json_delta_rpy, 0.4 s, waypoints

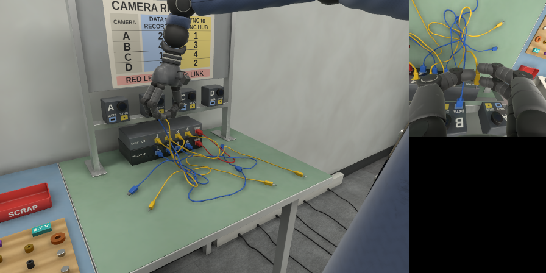R 845 7 1015, -1 23 -97, -24 94 23, 3, tips 0 -15 159, 15 8 160, -15 13 160. Base. Camera 63 336 1296, 78 -50 -38, -53 -85 2

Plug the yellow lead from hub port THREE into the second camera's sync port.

{"arm": {"position": {"x": 49.5, "y": -52.0, "z": -14.6}, "rotation": {"roll": 2.1, "pitch": 1.1, "yaw": -13.3}, "grip": 0.00, "thumb": {"thumb_x": 0.0, "thumb_y": 15.6, "thumb_z": -9.7}, "index": {"index_x": 0.0, "index_y": -11.0, "index_z": -6.7}, "middle": {"middle_x": 0.0, "middle_y": -12.8, "middle_z": -6.5}}, "base": {"forward": 0.0, "left": 0.1, "turn_left": 0.0}}
